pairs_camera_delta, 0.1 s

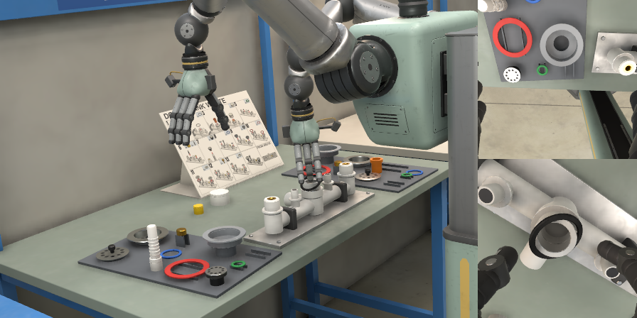R 190 29 1825, 15 94 31, -6 32 -94, 70, tips 0 -45 145, 23 101 131, 0 43 147, -23 103 129. L -85 -66 1579, 9 96 25, 68 -24 69, 126, tips 0 76 145, 23 -74 147, 0 -74 147, -23 -74 147. Base. Camera 641, -9 -96 -25

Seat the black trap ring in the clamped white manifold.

R: position x=-1 y=+2 z=+0 rotation rx=-1.2 ry=-16.1 rz=-7.4 grip=+1 thumb thumb_x=+0 thumb_y=+0 thumb_z=+0 index index_x=+0 index_y=+3 index_z=-3 middle middle_x=+0 middle_y=+1 middle_z=+0 ring ring_x=+0 ring_y=+0 ring_z=+0 | L: position x=+0 y=+0 z=+0 rotation rx=+0.0 ry=+0.0 rz=+0.1
